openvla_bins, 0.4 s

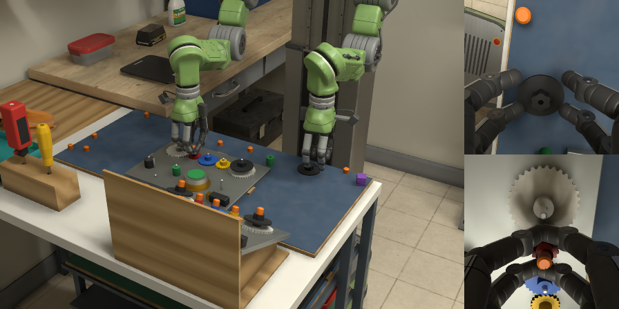R -106 -16 1517, 1 87 49, 53 -42 73, 0, tips 19 -2 144, 18 4 145, -18 -1 140, -18 -6 143. L 211 11 1460, 1 86 50, -36 47 -81, 36, tips 18 26 146, 18 -26 146, -18 -26 146, -18 26 146. Base. Camera 793, -1 -86 -50

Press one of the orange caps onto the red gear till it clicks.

131 126 123 128 128 128 0 128 128 128 128 128 128 128 128 128 128 128 128 128 128 128 128 128 128 72 128 128 128 128 128 128 128 128 128 128 128 128 128 128 128
